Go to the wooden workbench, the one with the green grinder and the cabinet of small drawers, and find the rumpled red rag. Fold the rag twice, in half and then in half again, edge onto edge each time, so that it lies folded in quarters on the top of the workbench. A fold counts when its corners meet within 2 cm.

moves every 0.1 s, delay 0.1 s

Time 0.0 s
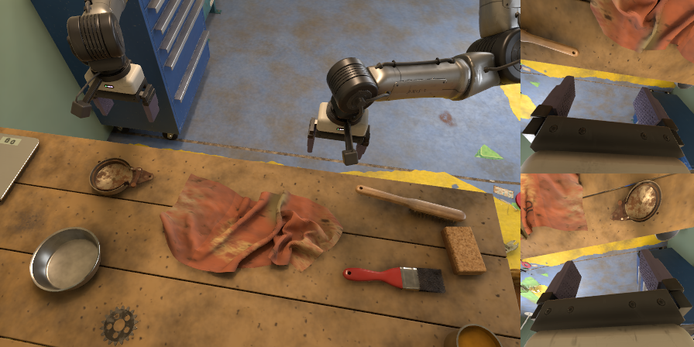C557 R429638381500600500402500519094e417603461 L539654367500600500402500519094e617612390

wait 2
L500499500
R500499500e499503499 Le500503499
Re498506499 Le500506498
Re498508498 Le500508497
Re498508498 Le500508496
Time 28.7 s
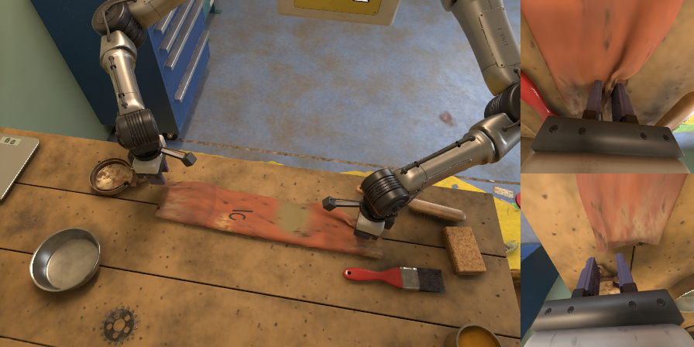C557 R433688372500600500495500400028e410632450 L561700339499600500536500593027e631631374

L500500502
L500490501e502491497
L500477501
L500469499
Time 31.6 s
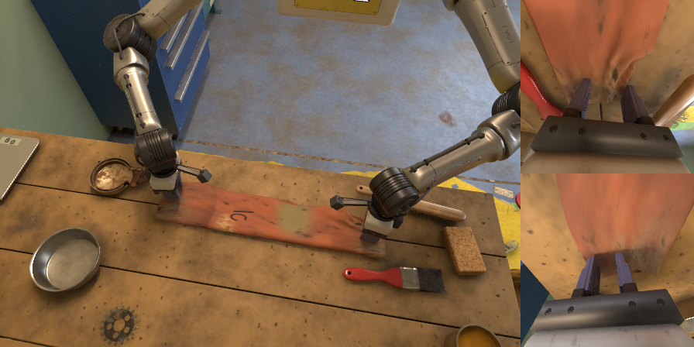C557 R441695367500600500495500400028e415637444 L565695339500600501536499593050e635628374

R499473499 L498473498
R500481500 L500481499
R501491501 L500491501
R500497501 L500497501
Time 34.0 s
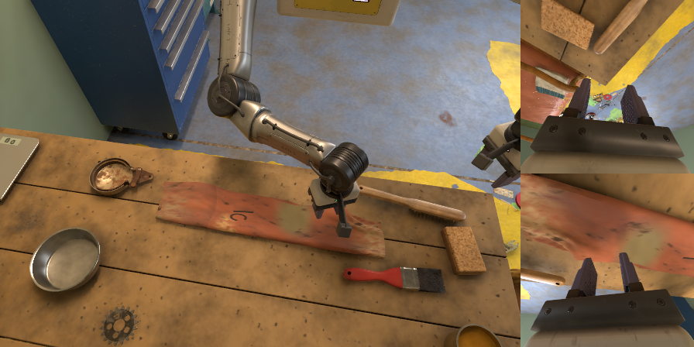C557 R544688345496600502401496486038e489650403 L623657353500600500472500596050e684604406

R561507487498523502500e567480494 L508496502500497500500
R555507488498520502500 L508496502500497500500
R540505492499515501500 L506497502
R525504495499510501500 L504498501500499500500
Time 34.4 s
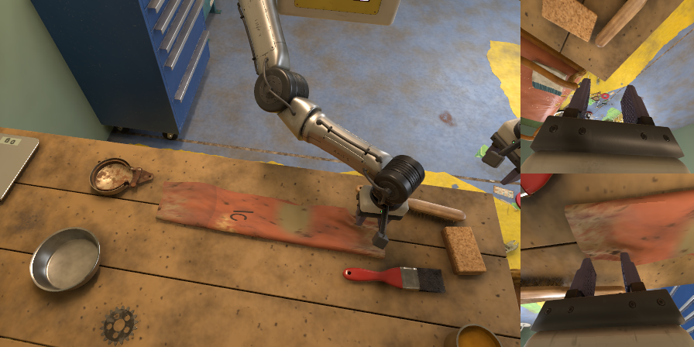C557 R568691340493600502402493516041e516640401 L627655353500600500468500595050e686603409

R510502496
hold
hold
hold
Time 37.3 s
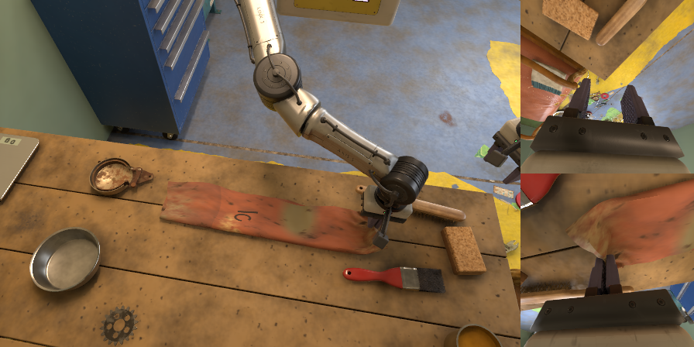C557 R564688340493600501402493519003e506630394 L627655353500600500468500595050e686603409

hold
hold
hold
hold
R489491502499500497500
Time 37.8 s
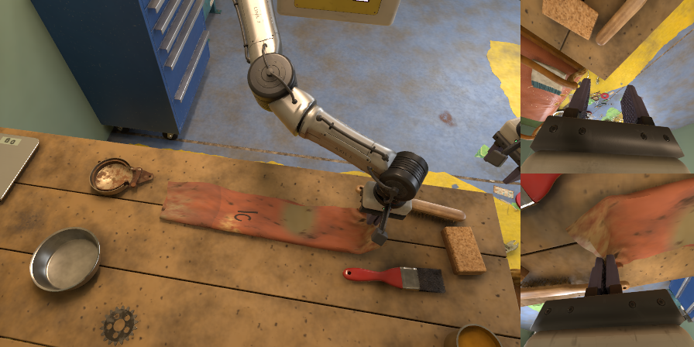C557 R563687341493600501402493519003e506630393 L627655353500600500468500595050e686603409

R478482505499500494500
R464474506499501491500e439499496
R458471508499501489500e433498500
R454470509498501488500
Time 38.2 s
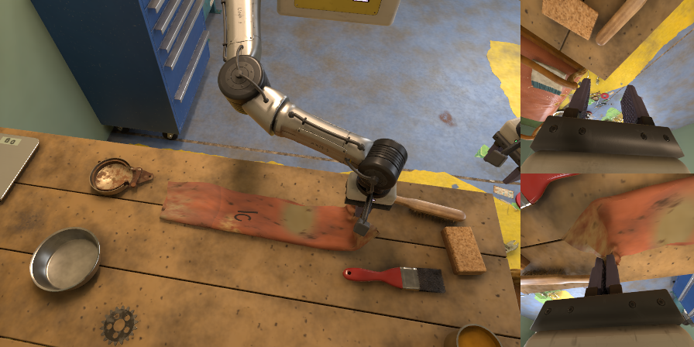C557 R549676344507600498402507520003e483630393 L627655353500600500468500595050e686603409

R453472510498500489500
R452475511499500489500
R451478511499500489500
R449481511498501489500
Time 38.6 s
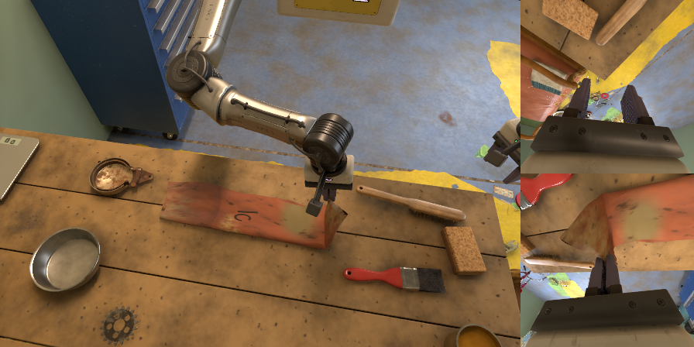C557 R531666348521598496404521520003e457631399 L627655353500600500468500595050e686603409

R448484511498501489500e444500529
R447488511499500488500
R447492511499500488500
R447497511498501488500
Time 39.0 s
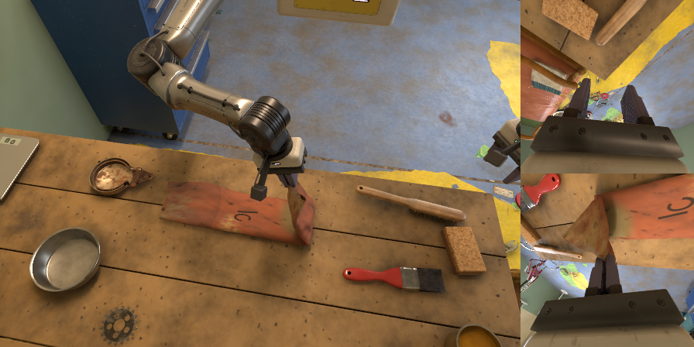C557 R507661353539592492410540520003e435631413 L627655353500600500468500595050e686603409

R447502511498501489500
R447507511499500489500
R449510511499500489500
R452513510498500490500
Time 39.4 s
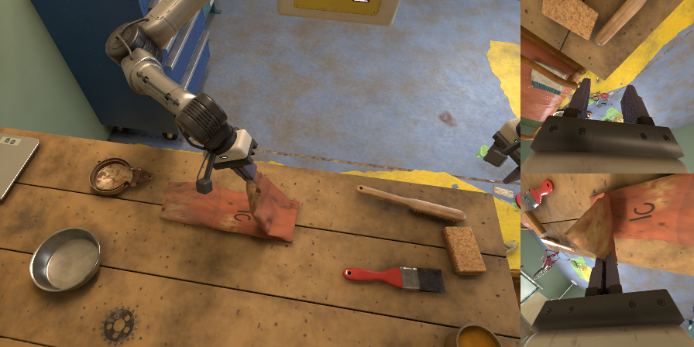C557 R485664358553584490418554519003e420634431 L627655353500600500468500595050e686603409

R455516510498501491500
R457518509499501491500e483500532
R458519509499500492500
R459520508499500493500
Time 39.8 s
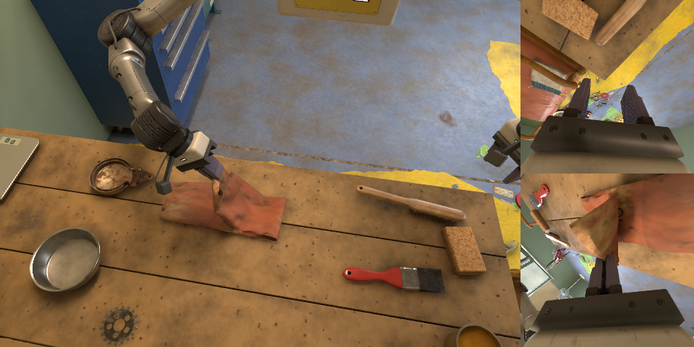C557 R469670362562578488425563518003e413634444 L627655353500600500468500595050e686603409

R460522508499501493500
R462524508499501493500
R462526508499500494500
R463529508499500495500
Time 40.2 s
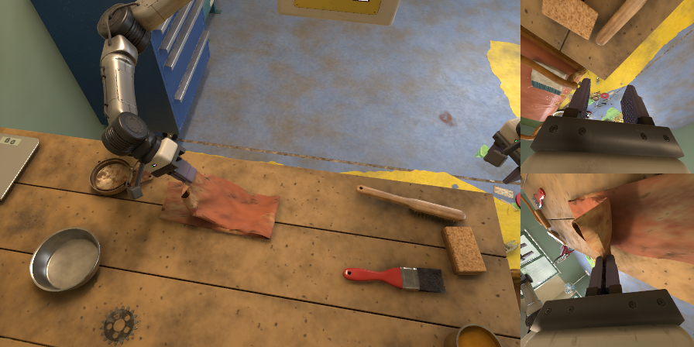C557 R453680365569571486431571518003e411637452 L627655354500600500468500595050e686603409

R466529507499500496500
R472526506500500497500
R479520505500500498500
R488512503
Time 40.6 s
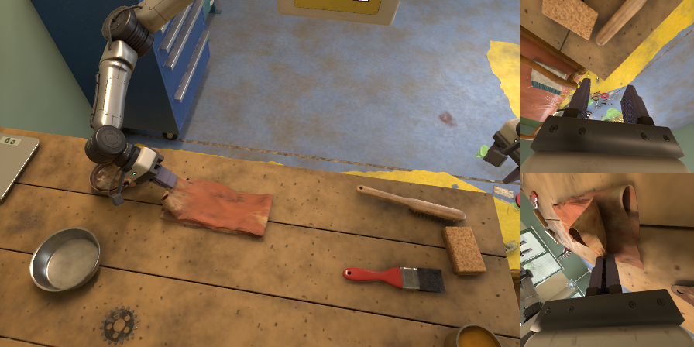C557 R440691368573567486435574517003e412640454 L627655353500600500468500595050e686603409

hold
hold
hold
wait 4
R500503500
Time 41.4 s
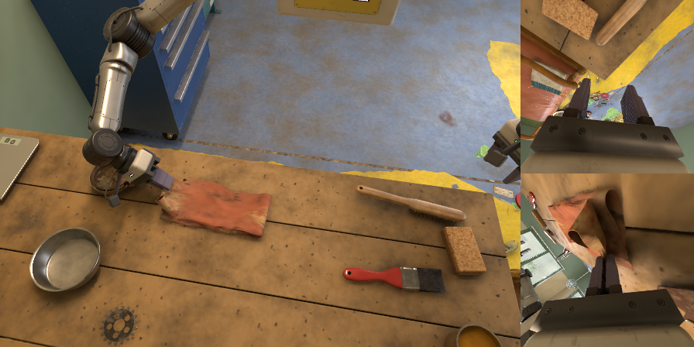C557 R439692369573567486435574517003e412640454 L627655353500600500468500595050e686603409

R500506501
R500505501
hold
hold
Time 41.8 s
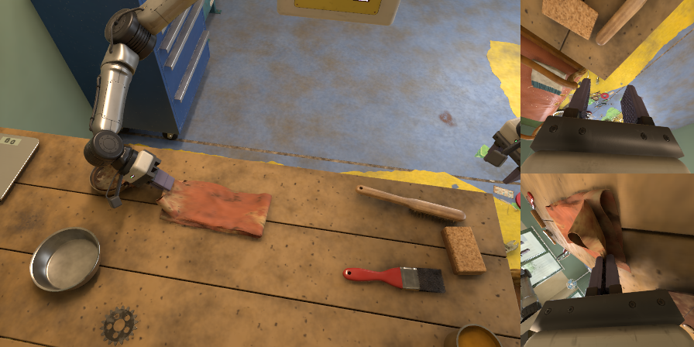C557 R439693369573567486435574517003e413641454 L627655353500600500468500595050e686603409

R500500500500500500517
hold
hold
hold
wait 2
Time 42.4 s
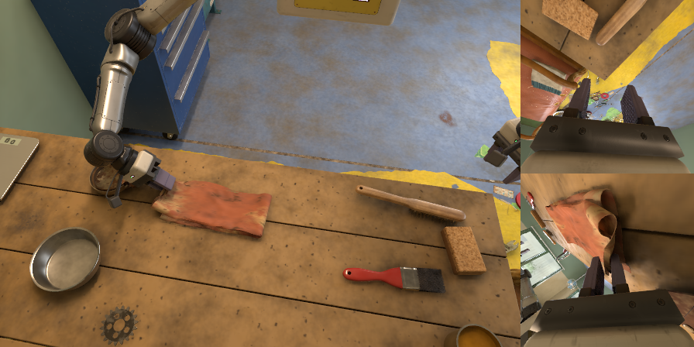C557 R439693369573567486435574517020e413641454 L627655353500600500468500595050e686603409

R498499500500500500503
R491494502501500504500
R484486505502500509513
R483478509503500518500
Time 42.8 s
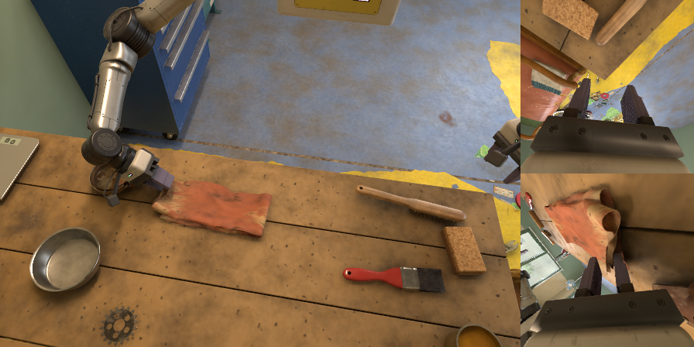C557 R436691370569572487431570518031e411638455 L627655353500600500468500595050e686603409

R488473514504499526519
R495471517504498530500
R500471519505498530520
R502471518505499530500
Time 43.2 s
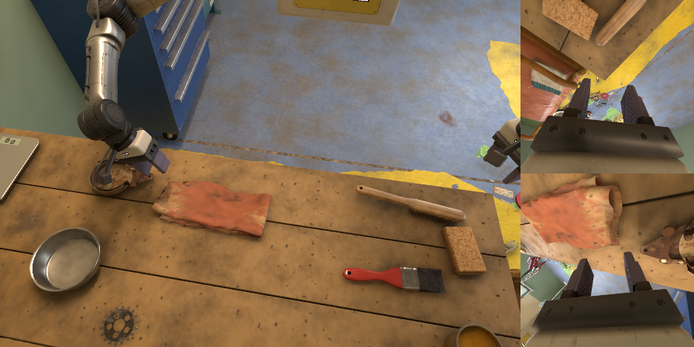C557 R433679377535593493409536520059e404626460 L627655353500600500468500595050e686603409

R502472517505499528511
R501477513505499522500e497486494
R501484509504499516500
R500492505502499508500
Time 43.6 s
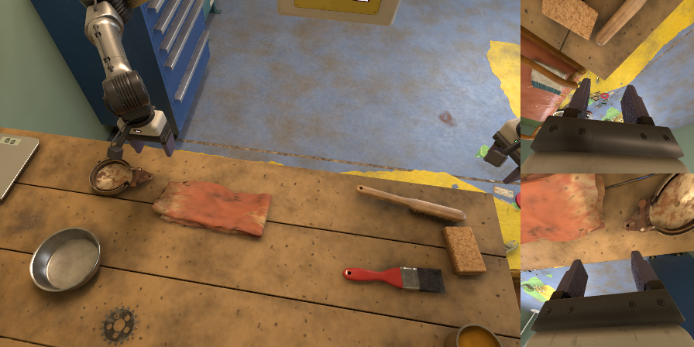C557 R434669382502600499402502520070e403620459 L627655353500600500468500595050e686603409

hold
hold
hold
R503508494500500500486
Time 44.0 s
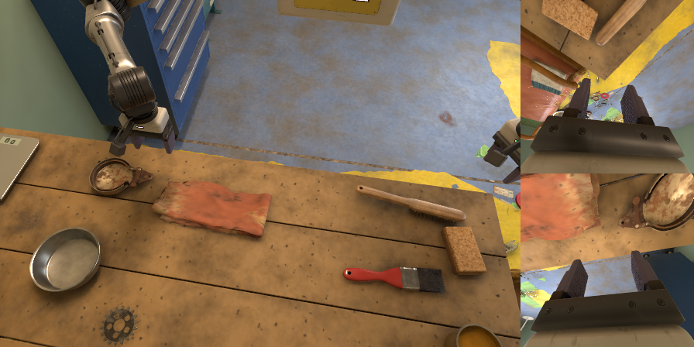C557 R434669383500600500402500520070e403620459 L627655353500600500468500595050e686603409

R506518489500500501460
R510529482501500501460
R513536478500500501460
R513538476
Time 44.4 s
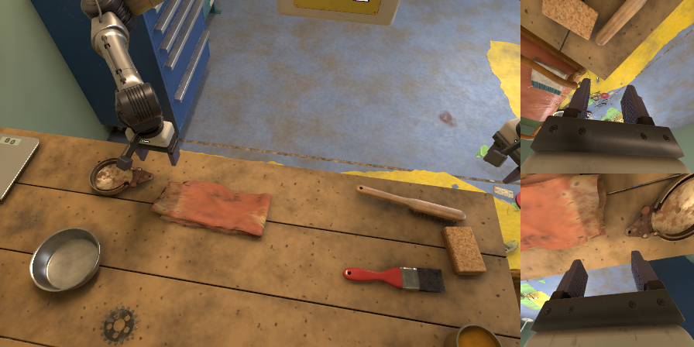C557 R438682375499600500402499520060e407626451 L627655353500600500468500595050e686603409

R511537479500500500460
R507534486500500500460
R504532493500500501460
R501526498499500501463
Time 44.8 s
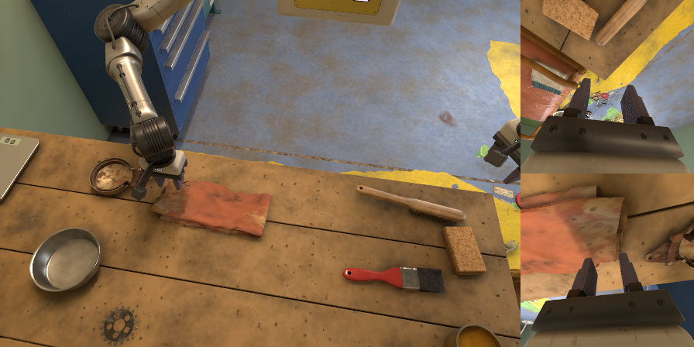C557 R440696369499600501402498520024e413634445 L627655353500600500468500595050e686603409

R500520500499500500479
R499511501
R497503500
R497501501500500500508
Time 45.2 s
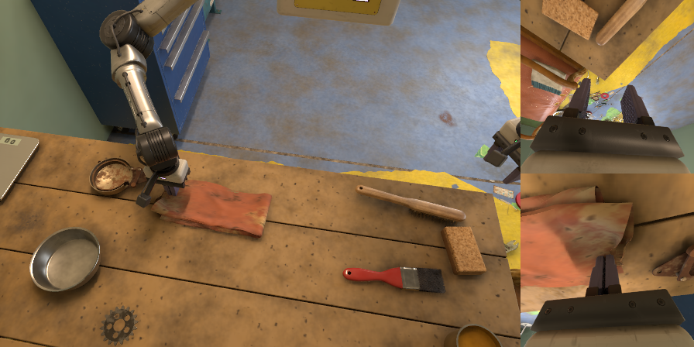C557 R440699369499600500402499520000e414636445 L627655353500600500468500595050e686603409

R497501501500500500514
R497501501
R497501501501500500505
R497501502
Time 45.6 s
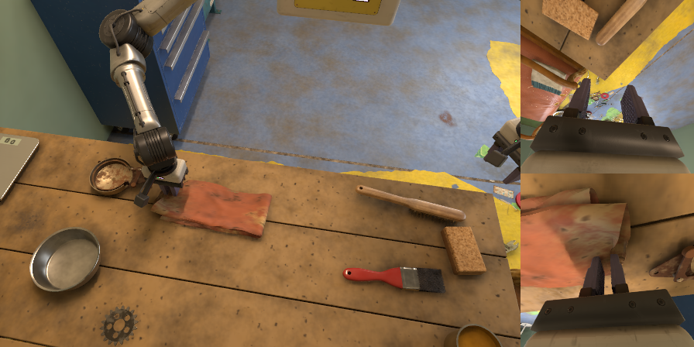C557 R439699370499600500402499520018e413636445 L627655353500600500468500595050e686603409

R498501501
R498501501
R499501501
hold
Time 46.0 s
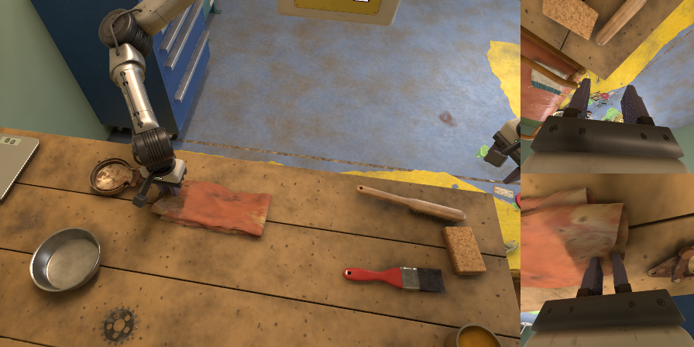C557 R438699370499600500402499520019e413636445 L627655353500600500468500595050e686603409

hold
R499489501
R497478499
R486474489
R476478479499500499500
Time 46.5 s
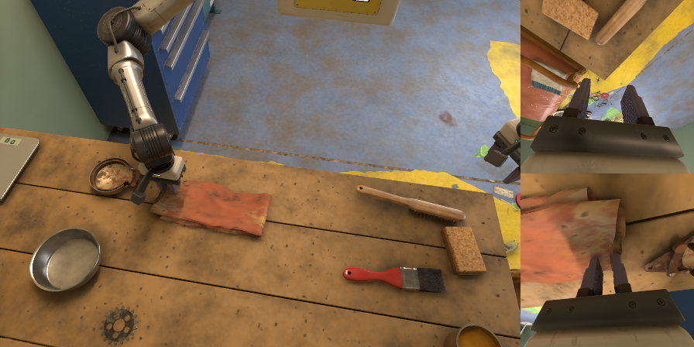C557 R436693368499600501402499520018e412633445 L627655354500600500468500595050e686603409

R475485477e501489487
R480491482
R489496491
R496499497
